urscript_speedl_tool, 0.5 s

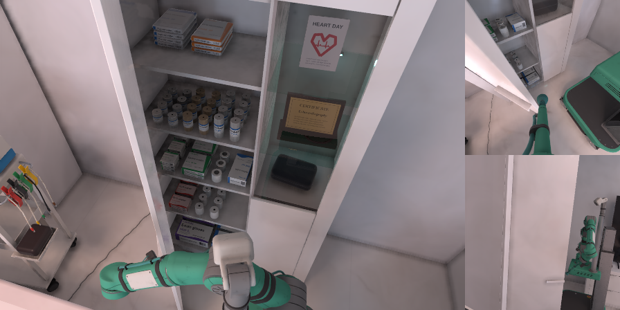R -193 1197 519, 38 80 46, 78 -1 -63, 40. Camera 1995, 2 73 68, 100 -3 0

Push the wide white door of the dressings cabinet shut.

speedl(in_tool([0.003, -0.161, -0.069, 0.33, 0.01, 0.04]), a=5)
rq_move(0)
